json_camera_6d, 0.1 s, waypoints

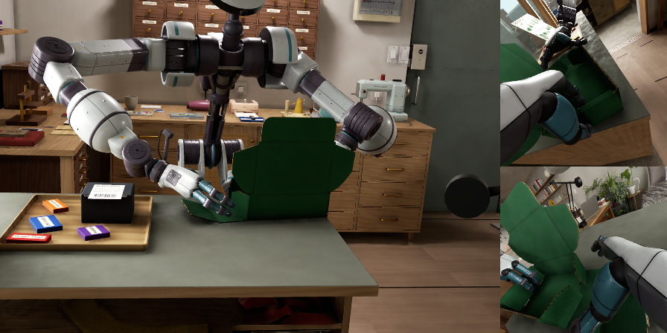R -73 83 1533, 80 42 42, 34 25 -91, 119, tips 21 -44 130, 30 160 130, 6 160 131. L 180 87 1607, -5 97 25, 96 -2 29, 24, tips 21 -36 153, 30 -80 155, 6 -80 154. Base. Camera 1361, 6 -97 -24
{"right": {"position": [-0.073, 0.083, 1.533], "rotation": [0.489, -0.870, -0.055, 0.343, 0.250, -0.905], "gripper": 0.119, "thumb": [0.021, -0.044, 0.130], "index": [0.030, 0.160, 0.130], "middle": [0.006, 0.160, 0.131]}, "left": {"position": [0.180, 0.087, 1.607], "rotation": [-0.286, -0.251, 0.925, 0.957, -0.020, 0.291], "gripper": 0.024, "thumb": [0.021, -0.036, 0.153], "index": [0.030, -0.080, 0.155], "middle": [0.006, -0.080, 0.154]}, "base": [0.000, 0.000, 0.000]}

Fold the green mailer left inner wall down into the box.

{"right": {"position": [-0.042, 0.088, 1.543], "rotation": [0.494, -0.869, -0.021, 0.362, 0.228, -0.904], "gripper": 0.119, "thumb": [0.021, -0.044, 0.130], "index": [0.030, 0.160, 0.130], "middle": [0.006, 0.160, 0.132]}, "left": {"position": [0.181, 0.086, 1.607], "rotation": [-0.276, -0.251, 0.928, 0.960, -0.016, 0.281], "gripper": 0.023, "thumb": [0.021, -0.036, 0.152], "index": [0.030, -0.079, 0.154], "middle": [0.006, -0.080, 0.154]}, "base": [0.000, 0.000, 0.000]}
